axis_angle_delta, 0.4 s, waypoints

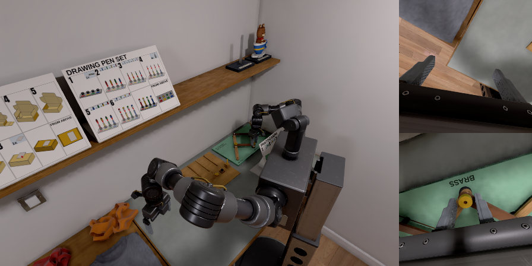R 356 -570 64, 0 0 -100, 34 94 0, 34. L 447 448 360, 0 0 -100, 0 -100 0, 110. Base. Camera 7 826 1201, 42 -69 -59, -87 -49 -4

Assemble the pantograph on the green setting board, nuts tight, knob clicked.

right position: 0.1 0.3 2.4; rotation: -0.02 -0.04 1.00 1.5
left position: 0.0 0.0 0.0; rotation: -0.31 -0.95 -0.04 0.1
base: 0.0 0.0 0.0
